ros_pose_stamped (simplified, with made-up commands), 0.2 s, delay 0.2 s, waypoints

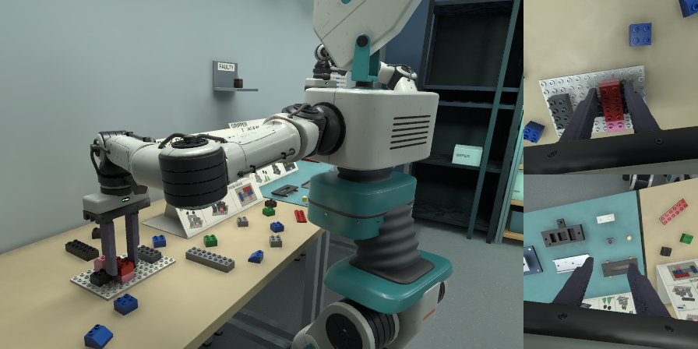R 430 -260 293, 0 0 -100, 0 100 0, 57. L 263 548 46, 0 0 -100, -33 94 0, 43. Base. Camera -449 770 438, 73 -63 -25, -64 -76 4
right_pose: {position: {x: 0.4301, y: -0.2601, z: 0.2932}, orientation: {x: 0.000, y: 1.000, z: -0.001, w: 0.002}}
right_gripper: {position: 0.0565}
left_pose: {position: {x: 0.2629, y: 0.5477, z: 0.0462}, orientation: {x: 0.166, y: -0.986, z: -0.002, w: 0.001}}
left_gripper: {position: 0.0433}
base: {forward: 0.0000, left: 0.0000, turn_left: 0.000}

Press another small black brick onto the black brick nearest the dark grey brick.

right_pose: {position: {x: 0.4299, y: -0.2608, z: 0.2930}, orientation: {x: 0.000, y: 1.000, z: 0.000, w: 0.000}}
left_pose: {position: {x: 0.2806, y: 0.5066, z: 0.0862}, orientation: {x: 0.164, y: -0.987, z: -0.001, w: 0.001}}
left_gripper: {position: 0.0563}
base: {forward: -0.0004, left: 0.0000, turn_left: 0.000}
